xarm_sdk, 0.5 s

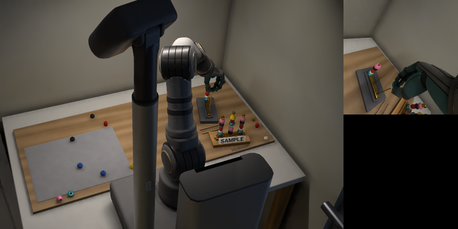R 407 -275 158, 0 0 -100, 12 -99 0, 14, tips 13 25 104, 20 52 105, 5 52 104. Base. Camera -686 390 1160, 67 -31 -67, -38 -92 5
arm.set_servo_cartesian([407.1, -275.5, 157.9, 179.9, 0.0, 6.7])
arm.set_gripper_position(149)
arm.move_thumb(12.8, 25.3, 104.4)
arm.move_index(19.8, 52.4, 105.1)
arm.move_middle(5.1, 51.7, 104.2)
base.move(0.0, 0.0, 0.0)

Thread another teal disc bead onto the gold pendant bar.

arm.set_servo_cartesian([406.1, -274.1, 137.0, 179.9, 0.0, 6.7])
arm.set_gripper_position(0)
arm.move_thumb(13.7, 28.4, 103.8)
arm.move_index(19.6, 50.0, 104.4)
arm.move_middle(5.1, 51.7, 104.1)
base.move(0.2, 0.0, 0.0)
